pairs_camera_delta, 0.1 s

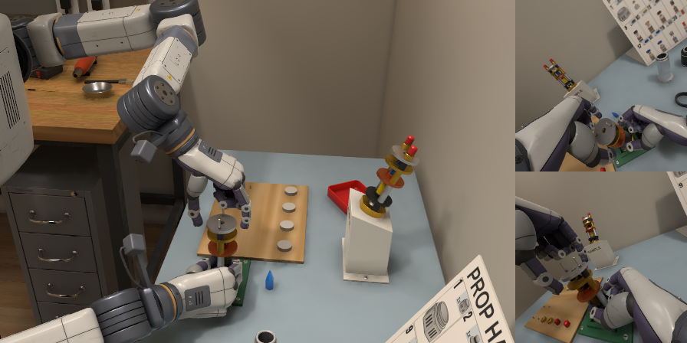R -60 160 949, 15 -15 98, 99 -4 -16, 7, tips 22 31 124, 17 63 125, 6 43 72, -10 40 64, -21 39 58. L -60 80 911, 2 87 50, -99 -4 10, 41, tips 15 -9 125, 15 -85 126, 6 -44 74, -10 -40 66, -22 -39 60. Base. Camera 1475, 1 -87 -50

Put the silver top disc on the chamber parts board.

R: position x=-1 y=+11 z=+7 rotation rx=-0.9 ry=-0.7 rz=+0.8 grip=+1 thumb thumb_x=-7 thumb_y=-1 thumb_z=+0 index index_x=-2 index_y=+0 index_z=+0 middle middle_x=+0 middle_y=+0 middle_z=+0 ring ring_x=+0 ring_y=+0 ring_z=+0 little little_x=+0 little_y=+0 little_z=-1 | L: position x=+2 y=+3 z=+1 rotation rx=+0.0 ry=+0.0 rz=+0.1 grip=+1 thumb thumb_x=+0 thumb_y=+0 thumb_z=+0 index index_x=+0 index_y=+0 index_z=+0 middle middle_x=+0 middle_y=+0 middle_z=+0 ring ring_x=+0 ring_y=+0 ring_z=+0 little little_x=+1 little_y=+0 little_z=+0 | base forward=+0 left=+0 turn_left=+0.0
